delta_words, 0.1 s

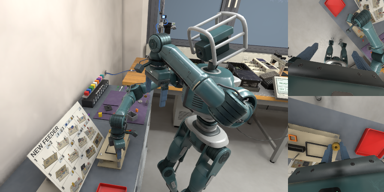R -94 723 680, 1 100 -1, 32 -1 -95, 24. L 61 348 633, 0 100 0, -42 0 91, 110. Base. Camera 824, 3 48 88, 100 -5 0

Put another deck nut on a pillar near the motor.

R down 4 close 24 L right 0 B500500500
